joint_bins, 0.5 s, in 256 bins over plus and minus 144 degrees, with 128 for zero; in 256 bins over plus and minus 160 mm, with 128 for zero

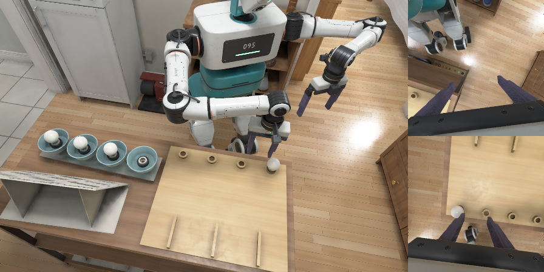R joints 87 20 -81 92 -92 99 101, 456 -51 138, -1 -1 -100, -48 -88 1, 66. L joints 100 64 -89 129 -81 95 -115, 344 250 163, 0 0 -100, 0 100 0, 128. Torso joints 303. Base. Camera 893 -443 935, -57 22 -79, 32 95 3

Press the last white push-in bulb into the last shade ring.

127 117 126 115 126 125 125 132 128 128 128 128 128 128 128 255 128 128 128 128
